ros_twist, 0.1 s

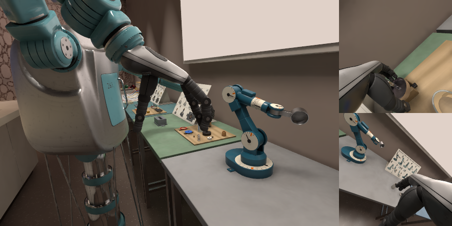R 347 -434 1163, 0 0 -100, 100 0 0, 96, tips 15 -12 123, 21 106 124, 4 106 125. L 555 484 920, 0 0 -100, -94 -34 0, 69, tips 15 -4 125, 21 -89 126, 4 -87 126. Base. Camera 359 -775 1264, -3 97 -23, 100 2 -7

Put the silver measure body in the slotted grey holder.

right_twist: {linear: {x: 0.000, y: 0.000, z: 0.000}, angular: {x: 0.00, y: 0.00, z: 0.00}}
right_gripper: {position: 0.096}
right_thumb: {thumb_x: 0.000, thumb_y: 0.000, thumb_z: 0.000}
right_index: {index_x: 0.000, index_y: 0.000, index_z: 0.000}
right_middle: {middle_x: 0.000, middle_y: 0.000, middle_z: 0.000}
left_twist: {linear: {x: 0.006, y: 0.000, z: -0.008}, angular: {x: 0.00, y: 0.00, z: 0.00}}
left_gripper: {position: 0.064}
left_thumb: {thumb_x: 0.001, thumb_y: -0.013, thumb_z: 0.000}
left_index: {index_x: 0.000, index_y: 0.000, index_z: 0.000}
left_middle: {middle_x: 0.000, middle_y: 0.000, middle_z: 0.000}
cmd_vel: {linear: {x: 0.000, y: 0.000}, angular: {z: 0.00}}
